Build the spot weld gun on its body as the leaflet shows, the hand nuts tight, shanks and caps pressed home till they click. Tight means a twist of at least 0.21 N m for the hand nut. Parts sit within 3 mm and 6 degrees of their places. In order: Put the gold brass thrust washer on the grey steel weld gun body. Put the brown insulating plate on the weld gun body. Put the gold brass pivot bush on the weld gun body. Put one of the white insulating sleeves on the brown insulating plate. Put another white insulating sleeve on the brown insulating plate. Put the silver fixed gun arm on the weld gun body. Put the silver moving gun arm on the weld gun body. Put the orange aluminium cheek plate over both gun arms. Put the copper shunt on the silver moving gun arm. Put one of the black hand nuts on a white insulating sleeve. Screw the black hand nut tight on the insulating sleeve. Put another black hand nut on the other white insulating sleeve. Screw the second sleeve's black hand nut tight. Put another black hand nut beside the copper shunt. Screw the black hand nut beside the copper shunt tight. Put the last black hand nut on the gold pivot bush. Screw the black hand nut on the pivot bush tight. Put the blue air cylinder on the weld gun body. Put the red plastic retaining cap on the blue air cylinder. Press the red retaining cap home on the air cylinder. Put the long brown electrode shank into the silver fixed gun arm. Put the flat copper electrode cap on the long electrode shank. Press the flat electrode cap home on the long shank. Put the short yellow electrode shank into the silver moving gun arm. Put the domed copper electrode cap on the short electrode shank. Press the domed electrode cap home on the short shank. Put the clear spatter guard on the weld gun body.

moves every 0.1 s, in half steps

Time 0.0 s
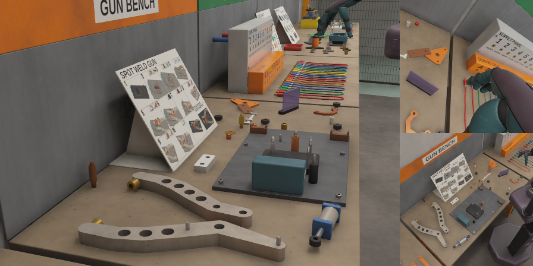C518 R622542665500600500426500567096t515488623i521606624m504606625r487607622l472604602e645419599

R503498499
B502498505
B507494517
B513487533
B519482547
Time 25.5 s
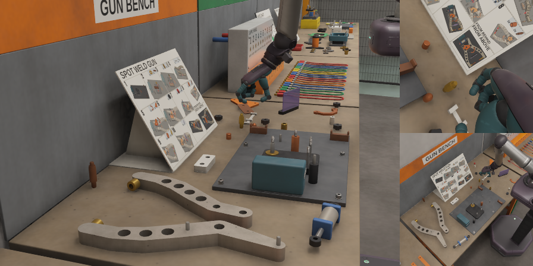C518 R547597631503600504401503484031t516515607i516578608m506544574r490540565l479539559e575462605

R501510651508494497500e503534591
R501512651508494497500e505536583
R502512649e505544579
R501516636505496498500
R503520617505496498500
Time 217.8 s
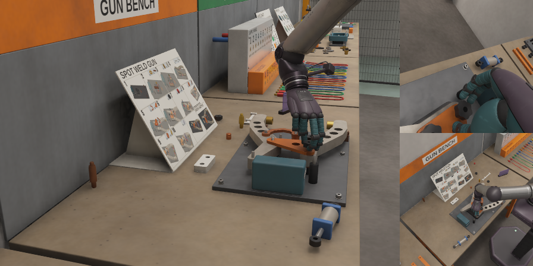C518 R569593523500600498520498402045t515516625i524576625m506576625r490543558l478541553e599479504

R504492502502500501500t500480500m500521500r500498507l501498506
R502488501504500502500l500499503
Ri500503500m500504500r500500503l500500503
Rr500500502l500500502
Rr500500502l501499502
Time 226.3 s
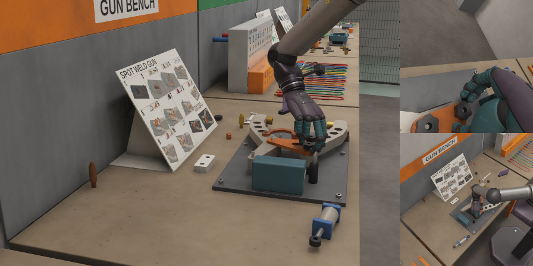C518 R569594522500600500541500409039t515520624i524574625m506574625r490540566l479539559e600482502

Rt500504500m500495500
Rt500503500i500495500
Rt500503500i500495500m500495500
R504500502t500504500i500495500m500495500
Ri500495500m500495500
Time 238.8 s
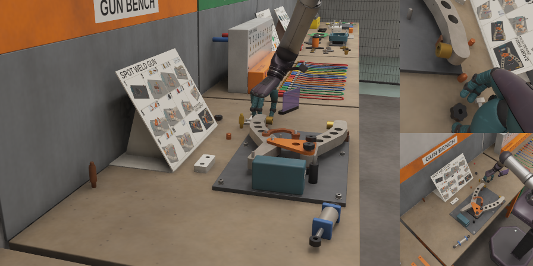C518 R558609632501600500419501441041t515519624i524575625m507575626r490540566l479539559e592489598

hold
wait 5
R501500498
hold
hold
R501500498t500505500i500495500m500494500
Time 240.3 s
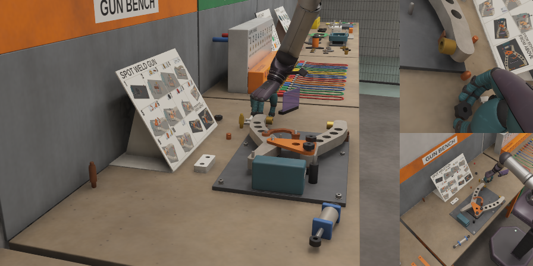C518 R558612632501600500419501441026t515526625i524567625m506566626r490540566l479539559e592491598

Rt499500500i500495500m500499500
Ri500495500m500500499
Rt500502500i500499500m500498499
Rt501510498i499498499m500494498
Rt502515496i499496498m499492497r500500497l500500497
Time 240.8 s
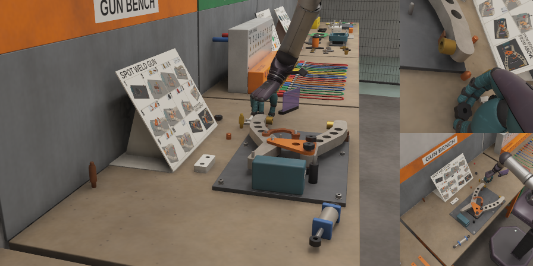C518 R558612632501600500419501441023t515526625i524563626m507564626r490540566l479539559e592491598

Rt502515496i499495498
Ri499494498r500500497
Rm500492498r500500497l501501498
R503494499l501501498
R501470498r500500497l501501498
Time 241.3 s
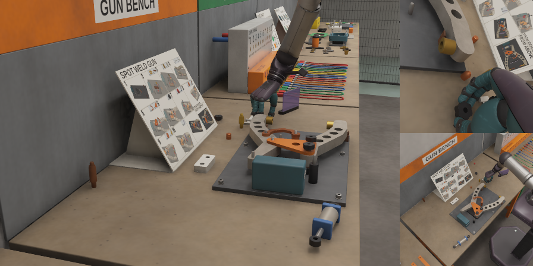C518 R558612632501600500419501441021t515527624i524563625m506564626r490540561l479540555e592491598

R502442495500496500500t501513497m500492497r500500497l500500498
R503416479502488501500
R508408458500478500500r500501497l500500498
R509422434500466500500
R513442416500458500500l500501498
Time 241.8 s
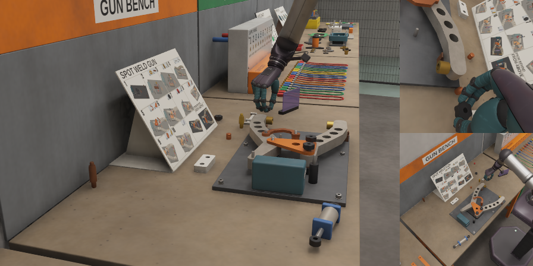C518 R558598626500600501425501433021t515527624i524563625m506564626r490541557l479540552e591479593

R513462405498452499500t501516495i499493498m499491496r499501499
R514472404498448499500t501517495m499490496
R515478402498448499500t501518495i499492498r499501499
R515480402498448499500m500490496r500502499
R516482400498448499500t501515496i499494498m500491496
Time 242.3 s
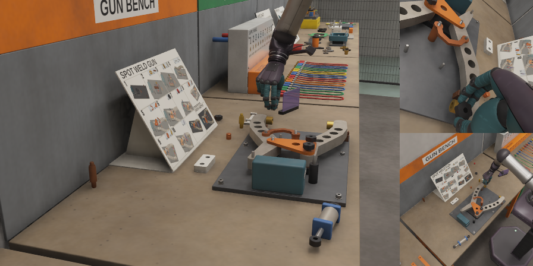C518 R561592607500600500452500412021t515528624i524563625m506564626r490542556l478541551e588471581

R515482402500448500500t500513497i499495499m500492497
R513480401500448500500
R513482401500448500500
R513480401498448499500
R515482402499448497500
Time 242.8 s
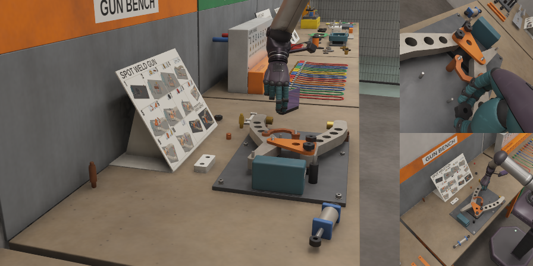C518 R563588587500600501487500401021t515527625i524563625m506564626r490543556l478541551e587466568

R515482402499448497500
R515482402500448500500
R515482402500448500500
R516482404500448500500
R516490409498450499500
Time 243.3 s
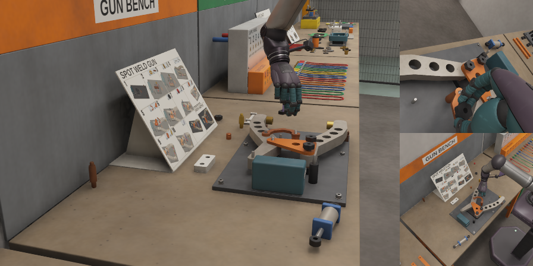C518 R566585569500600501519501402021t515527625i524563625m506564626r490543556l478541551e588462553

R514502419498456499500
R511522439498468499500
R507538464500480500500
R505536483
R503522493500496500500
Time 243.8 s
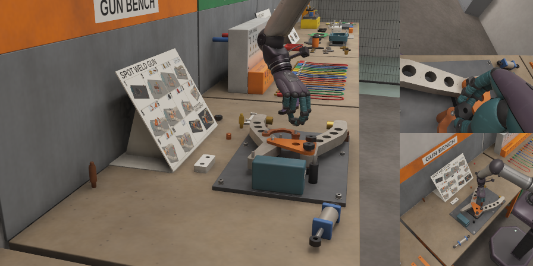C518 R568588556501600500543500410021t515527625i524563625m506564626r490543556l478541551e587465545

hold
hold
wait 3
R503498503
hold
hold
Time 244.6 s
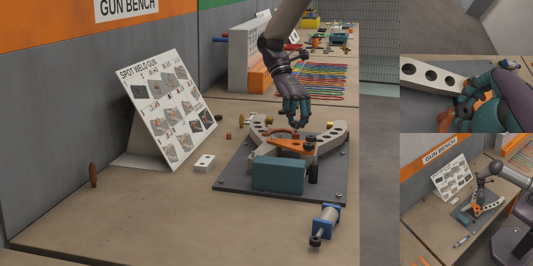C518 R568590556501600500544500410021t515527625i524563625m506564626r490543556l478541551e587466545

R507500505
R508500506497500501500
R508502506
R505504504
R503508503499500502500
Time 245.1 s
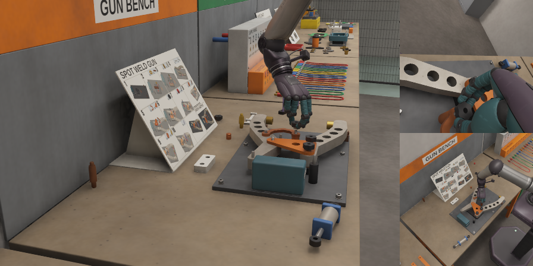C518 R568590556500600499544499410021t515527625i524563625m506564626r490543556l478541551e586466546

R502512501
R504514502
R504512502t502513497
R503510503
hold
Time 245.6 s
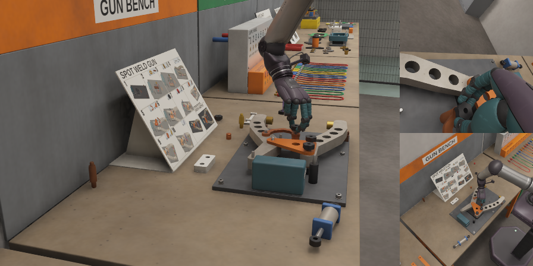C518 R568593556500600499544499410021t515527624i524562625m506564626r490543556l478541551e586468546

Rt502513496i499495498m500491496
Rt502515496i499494498m500490496
Rt502517495m500489495
Ri499493498
R503500503500504500500
R503500503500522500500
R503500503500542500500
R503500503500558500500
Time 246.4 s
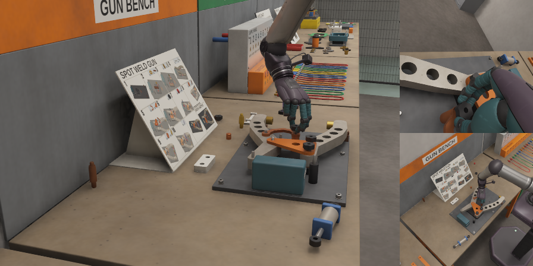C518 R568593556500600499535499406020t515528624i524562625m507564625r490543556l478541551e586467548

R504500502500566500500
R501500503500570500500
R501500503501572498500
R501500503501572498500
R503500503500568500500
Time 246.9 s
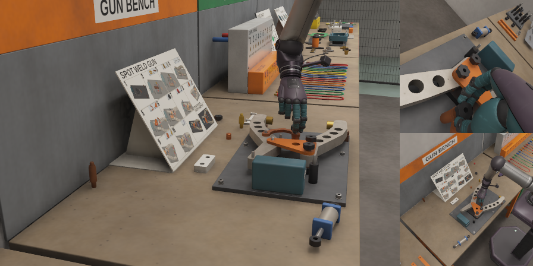C518 R568593556500600499494499400020t515528624i524562625m507564625r490543556l478541551e587463553

R503500503500550500500
hold
hold
hold
R503500503502502501500
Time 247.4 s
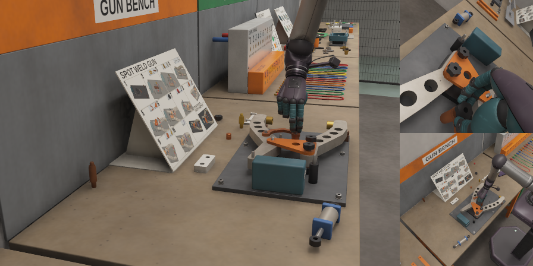C518 R568593556500600499468499405020t515528624i524562625m507564625r490543556l478541551e588461555

hold
hold
R503498503t501512497i499494498m499491496
Rt500504499i500498499m500497499
Rt500499500i500501500m500501500
Rt500497500i500503500m500503500
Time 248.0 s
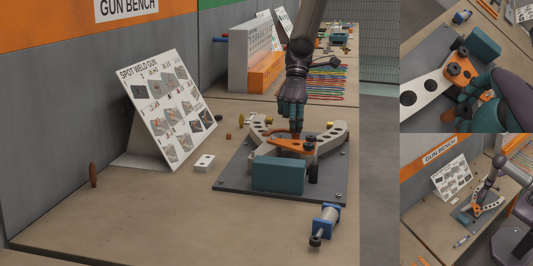C518 R568593556500600499468500405023t515527624i525564625m507566626r490543556l478541551e588460555

Rt500495500i500505500m500504500
R502498501t500483500i501517500m500516499r500498504l500500503
R502494501t500475500i499531499m500527499r500499503l500499503
R500490500t500480500i499523500m500522500r500498507l501498506
R501490503i498511500m500511500r500499504l500499504
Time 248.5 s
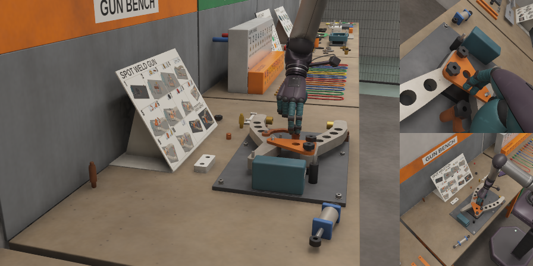C518 R568592556500600500468500405075t515503624i524593625m507593625r490541561l479540556e589460554

Rr500500504l500500503
Ri500499500r500500502l500500502
R502498501r500500502
hold
Rr500500502l500500501
Rr500499501
Rr500499501
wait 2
R480500491489500504500
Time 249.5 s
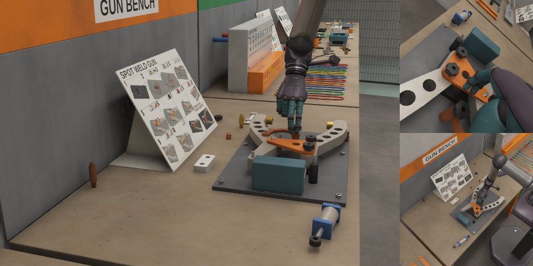C518 R568592556500600500468500405076t515501624i524592625m507593625r490540566l478540559e589459554

R460500482482500507500l501499501
R456498470474500508500
R471494466476500509500
R504494476482500507500
R534496487
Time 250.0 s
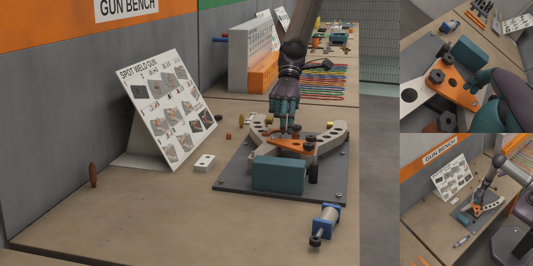C518 R562592551495599486468485406076t515501624i524592625m507593625r490540566l479539560e587463558

R548498484
R546498470
R527500453
R506500446t504504501
R479500454t503506501
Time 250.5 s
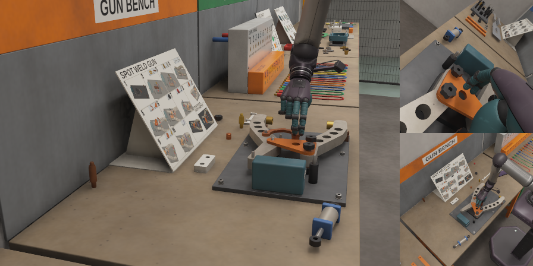C518 R568592545495599484468483407082t517496624i524592625m507593625r490540566l479539560e588461558

R458500471t500508501
R451498498t497508501
R452498525t493506501
R473500547t491501500
R498500558t491496499
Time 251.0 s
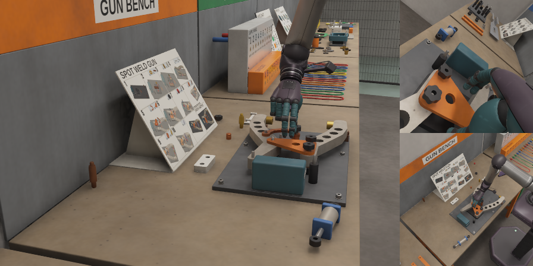C518 R560591543495599484468483407067t517511625i524592625m507593625r490540566l479539560e587463557

R526500551t494492499
R546500534t498488499
R554500506t502488499
R551500479t506491499
R529500458t508495500
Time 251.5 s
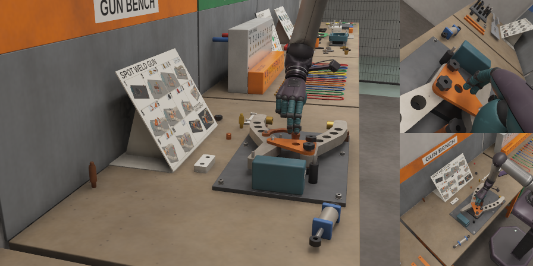C518 R567592549494599484468483407080t507497623i524592625m507593625r490540566l479539560e588462560

R507500449t509500501
R479500454t507503501
R459500469t503506501
R450500495t499508501
R453500523t495509501
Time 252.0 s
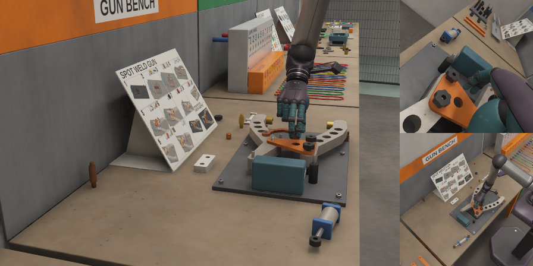C518 R565592541495599484468483407082t525496624i524592625m507593625r490540566l479539560e588462556

R471500546t489505500
R496500559t487498499
R524500554t488491499
R547502538t494486499
R556502507t500486499
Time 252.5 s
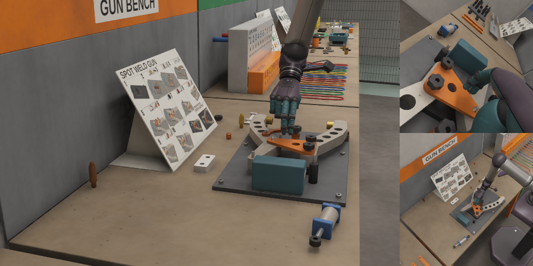C518 R562592548494599484468483407068t509510624i524592625m507593625r490540566l479539560e587463560

R551500479t504489499
R530500456t507494500
R506500448t507498501
R478500455t507503501
R458500471t503506501
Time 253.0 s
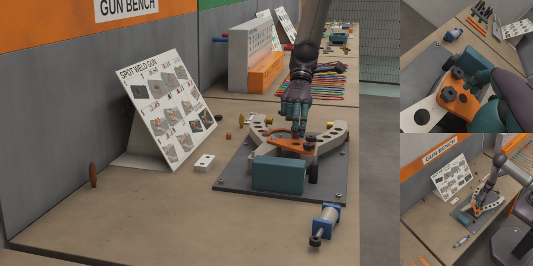C518 R568592543495599484468483407086t518492623i524592625m507593625r490540566l479539560e588461558

R451500498t499509501
R453498523t494508501
R469500545t492505501
R494500558t490498500
R523502556t487491499
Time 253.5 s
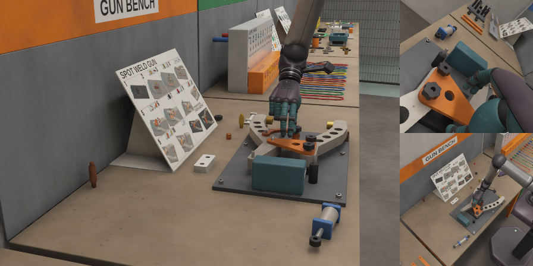C518 R560592545495598484468483407063t520515625i524592625m507593625r490540566l479539560e587463558

R546502540t490485499
R557502510t497482499
R551500479t503486499
R529500458t506492499
R505500450t507498500
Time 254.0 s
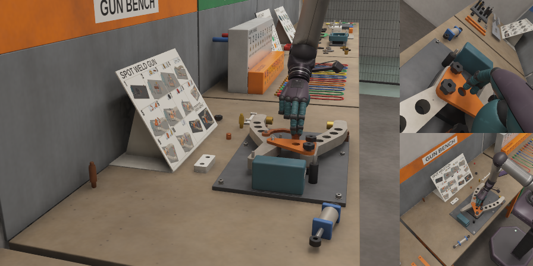C518 R568592547494599484468483407085t508493623i524592625m507593625r490540566l479539560e588462560

R478500455t507503501
R459500469t504507501
R449500497t499509501
R453500523t494509501
R469500545t489507501
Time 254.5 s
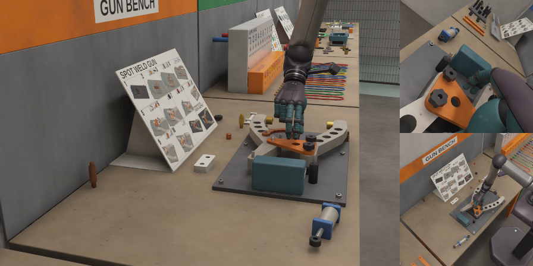C518 R564592541495599484468483407078t527500624i524592625m507593625r490540566l479539560e587463557

R493500560t486500500
R523502556t488493499
R544502544502500501500t493487499
R546502534508500497500t500486499
R536500531515500496500t504489499e505488485
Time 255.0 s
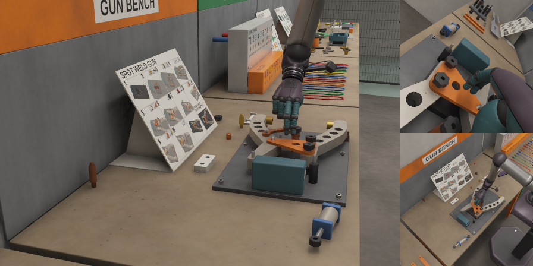C518 R564592550494599484468483407073t507504624i524592625m507593625r490540566l479539560e587463561

R522496534523500493500t505496500
R513494534526500490500t505501501
R508492526521500492500t504503501
Rt502503501
Rt501502500
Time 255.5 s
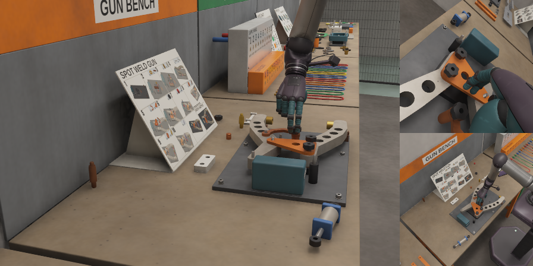C518 R568592556500600499468499405078t515500624i524592625m507593625r490540566l479539560e589459556

hold
hold
hold
R504500500500486500500t500506500i500494500m500494500
R504502500500472500500t500513500i500488500m500488500
R503502499500460500500t500513500i500488500m500488500
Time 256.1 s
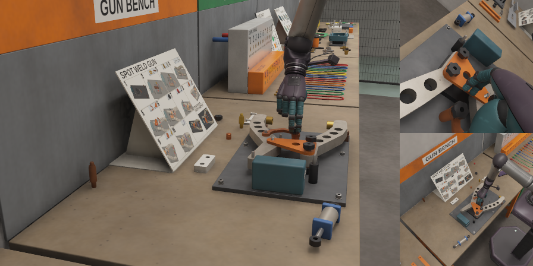C518 R568592556500600500473500404066t515506624i524587625m507587625r490540566l479539560e589459555

R502504501500456500500t500512500i500488500m500488500
R502502501500454500500t500501500i500499500m500499500
R502502501500452500500t500507499i499497499m500497499r500500499l500501498
R502502501500452500500t500502500i500497500m500496500r500500501l500501500
R504504502500452500500t500503500m500495500
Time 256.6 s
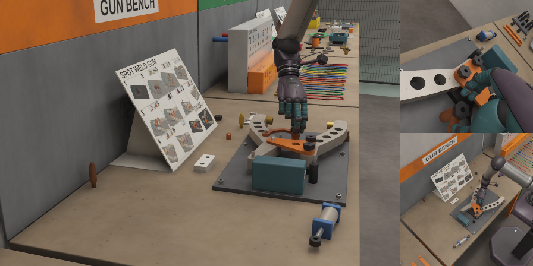C518 R568593556500600500505500400044t515518624i523577625m507577625r490540565l479539559e587463552

R504502502500452500500t500503500m500498500r500501500l500499500
R503502499500452500500t500499500r500500499l500499500
R503502499502452501500t500506499i500497499m500497499l500500499
R503502499503452499500t500499500i499500500m500499500r500499500l500500501
R502502501501452498500i500501500r500500501
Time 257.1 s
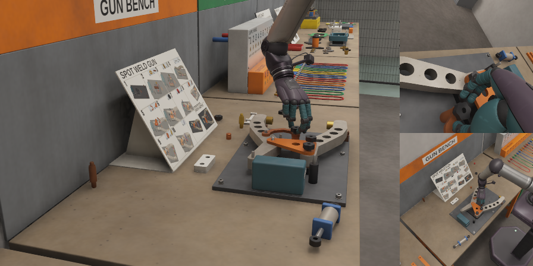C518 R568593556500600500535500406037t515521624i524573625m507574625r490540565l479539559e586467548

R502502501500454500500t500498501m500501501l500500501
R502502501500452500500
R502502501500452500500
R502502501500452500500
R502502501500452500500
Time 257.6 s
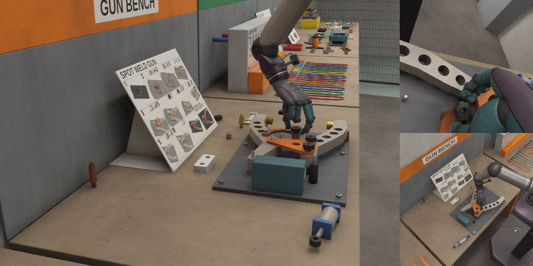C518 R568594556500600500566500425040t515520625i524575625m507574626r490540566l478539560e585470543

R504502502500454500500
R503502499500458500500
R503502499500470500500
R502500501
hold
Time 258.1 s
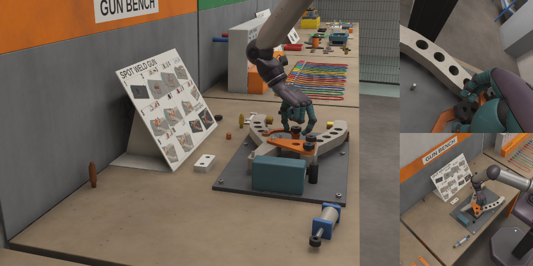C518 R568595556500600500583500444040t515520625i524575625m507574626r490540566l478539560e585472539

hold
hold
Rt500506500i500495500m500494500
hold
Rt500506500i500495500m500494500
Rt500505500i500495500m500494500
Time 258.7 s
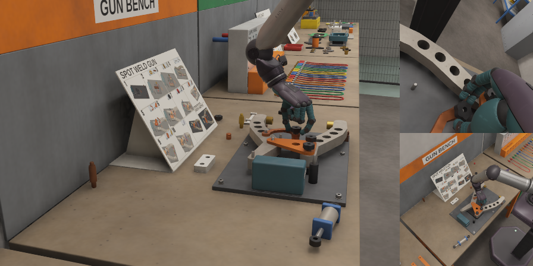C518 R568595556500600500583500445030t515525625i524571625m507569626r490540566l478539560e585472539

Rt500505500i500495500m500494500
Rt500500499i500495500m500494500
Ri500495500m500499499
Ri500495500
Rt500507499i499498499m499495498r500500499l501500499
Rt502519495i498493497m499489496r500500497l501500497
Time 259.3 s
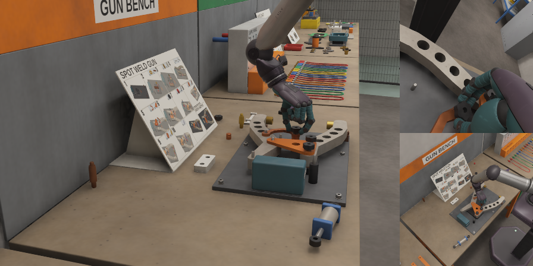C518 R568595556500600500583500445024t515526624i524564626m506565625r490540566l479539560e585472539

R502498501500502500500t502526492i498490496m499486495
R502498501500520500500i499489497r500500497l501500497
R502498501500540500500t502523493i499489497r500500497l501500497
R502498501500556500500r500500497
R502498501500564500500t502524492r500500497l500500498
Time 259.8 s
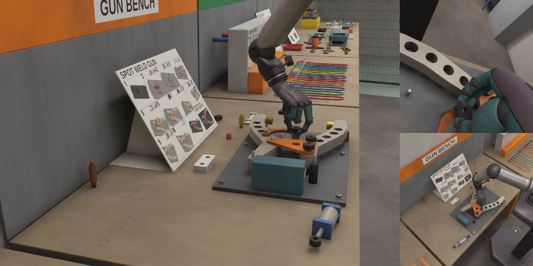C518 R568595556500600500570500428020t515528624i524563625m506563625r491540561l480539555e585471541

R502498501500568500500m500487495r500500497l500500498
R502498501499568502500
R504498502499568502500t503526491i497489496m500486494r500501497l500501498
R504498502499566502500i497488496
R504498502500568500500t503527491m499485494
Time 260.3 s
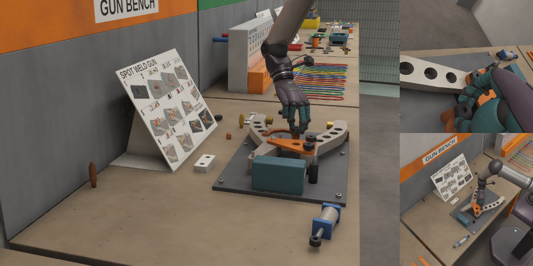C518 R568595556500600500530500405021t515528624i523563625m507564626r491541557l479540552e586468548

R502498501500568500500t503527490r499501499l500501499
R501498503500568500500
R501498503502566501500t503523492i499490497m499487495r499501499l500501499
R504498502502566501500
R504498502500566500500
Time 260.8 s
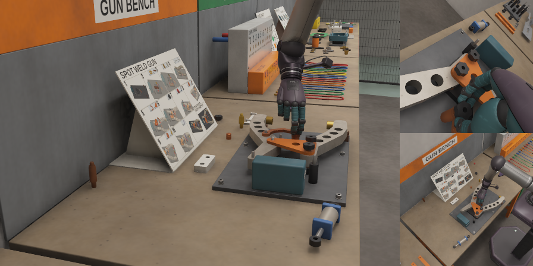C518 R568595556500600501483501401020t515528624i524563625m506564626r490542556l478541551e587463553

R504498502499568502500r500502499
R504498502499568502500t503524492
R504498502500568500500
R504498502500566500500t503527491i497488496m499486494
R504498502500566500500t504529489i497487495m499485493
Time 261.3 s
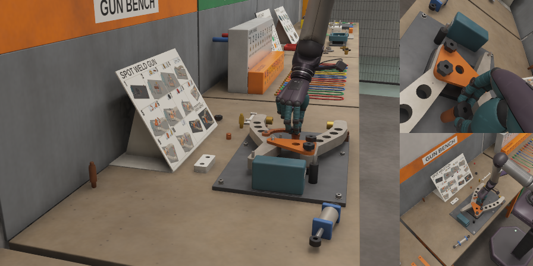C518 R568595556500600500444500417020t515528624i524563625m506564626r490543556l478541551e589459557

R504498502502566501500t504531487i497486494m499483492
R504498502502568501500t504532487i498485494
R504498502502568501500
R504498502499568502500
R502498501499568502500
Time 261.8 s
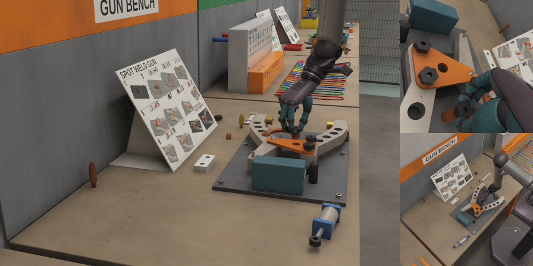C518 R568595556500600500411500455019t513529624i525562625m505563625r490543556l478541551e590457554

R502498501500568500500
R501498503502568501500
R503498503502568501500t508531487
R503498503502568501500
R503496503500568500500e513502425
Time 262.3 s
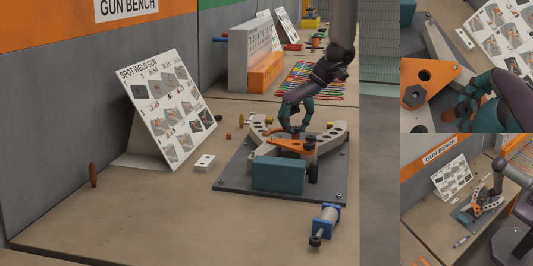C518 R568595556500600501400500500018t511529623i525562625m505563625r490543556l478541551e591457544

R503496503499568502500
R503496503499568502500t510531487i496485494
R503496503502568501500
R503496503502568501500
R503496503502570501500t513531487i496484494
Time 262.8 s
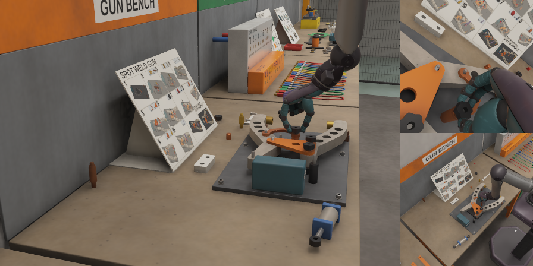C518 R568595556500600501410500545018t509530623i525562625m505562625r490543556l478541551e594458529

R504498502500570500500
R504498502500568500500
R503498499500560500500t516531487
R502498496500550500500t516531487i496483493m501488495
R506500501501544498500e584576349
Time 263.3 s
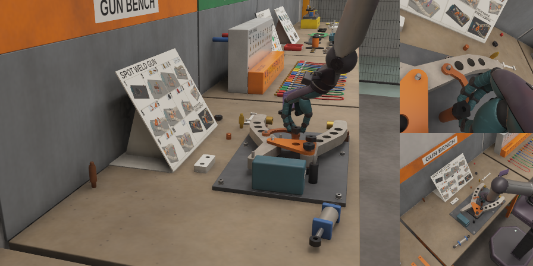C518 R568595557501600501436500577015t508531623i525563625m506559624r490543556l478541551e603461509

R502498496499536502500
R498496495t518531487i495481492m499489495
Rt515529487i496479492m499494497
hold
Rt518528487
